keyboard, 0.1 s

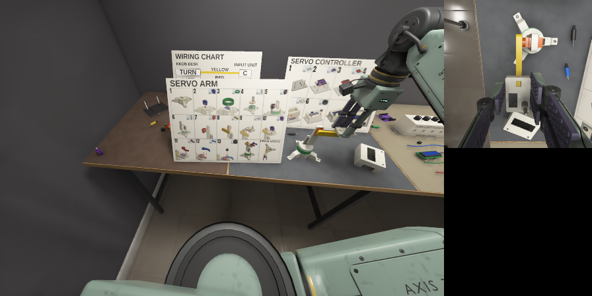R 389 310 362, 0 100 0, 10 0 100, 33. Base. Camera 480, 0 75 67, 100 0 0

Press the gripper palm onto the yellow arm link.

> z11
